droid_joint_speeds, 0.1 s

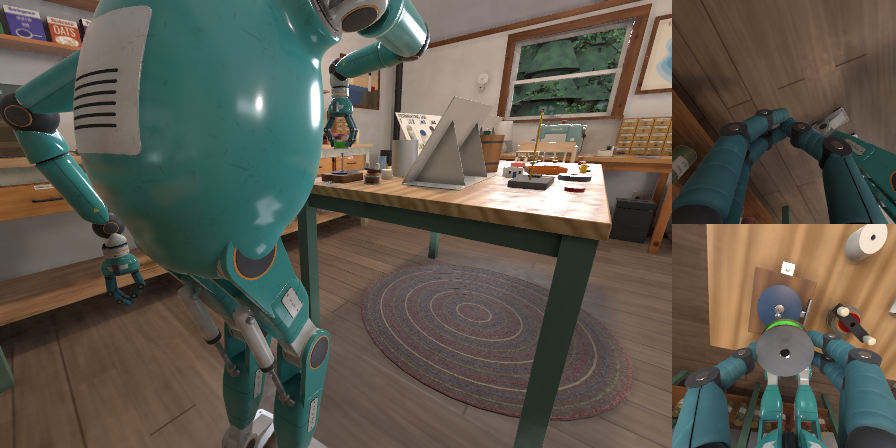R joints 104 28 -77 77 -89 87 -23, 507 31 921, 1 0 -100, 6 -100 0, 44, tips 0 -31 145, 12 31 147, -12 29 146. L joints -34 47 -25 85 -150 21 -21, -79 449 479, 1 0 -100, 81 -59 1, 0, tips 0 4 145, 12 -3 146, -12 -3 146. Torso joints 452. Base. Camera -418 -471 936, 83 47 -29, 49 -87 -2

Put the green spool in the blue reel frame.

[0.03, -0.22, -0.01, -0.52, 0.00, 0.00, -0.30, 0.77, 0.000, 0.000, 0.000, 0.000, 0.000, 0.000, 0.000, 0.000, 0.000, 0.00, 0.00, 0.00, 0.00, 0.00, 0.00, 0.00, 1.00, 0.000, 0.000, 0.000, 0.000, 0.000, 0.000, 0.000, 0.000, 0.000, 0.000, 0.000, 0.000, 0.00]
